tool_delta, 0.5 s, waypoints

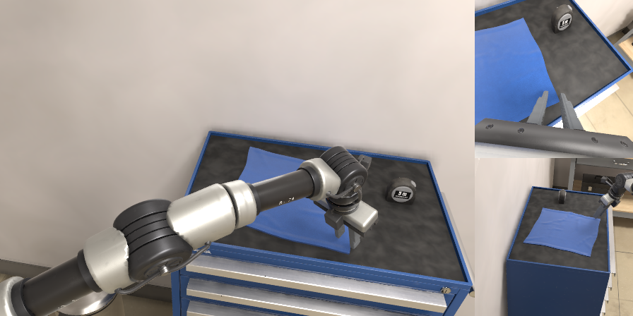R 297 721 676, 30 91 28, 68 0 -73, 30. Camera 1721, 4 60 80, 100 -6 0

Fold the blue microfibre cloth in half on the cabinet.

R493500522
